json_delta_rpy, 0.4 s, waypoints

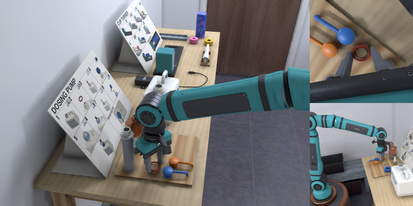R 663 88 40, -1 0 -100, 38 93 0, 42. Camera 297 756 815, 39 -72 -57, -88 -47 -1

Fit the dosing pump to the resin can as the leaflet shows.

{"arm": {"position": {"x": 6.3, "y": -20.0, "z": 77.5}, "grip": 0.36}}
